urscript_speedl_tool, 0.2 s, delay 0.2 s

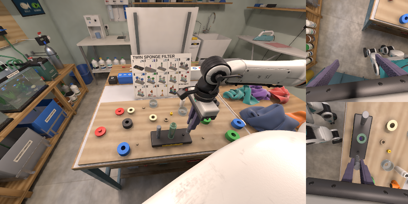R 171 393 263, 2 100 0, -10 0 99, 18. L -371 246 -102, 0 100 0, 88 0 48, 128. Base. Head -29 44. Camera 1375, 0 70 72, 100 0 0

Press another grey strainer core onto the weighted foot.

speedl(in_tool([0.005, -0.001, 0.004, 0.00, 0.00, 0.00]), a=5) # right
rq_move(254) # right
speedl(in_tool([0.000, 0.000, 0.000, 0.00, 0.00, 0.00]), a=5) # left
rq_move(0) # left
set_base([0.000, 0.000, 0.00])
set_head([0.00, 0.00])
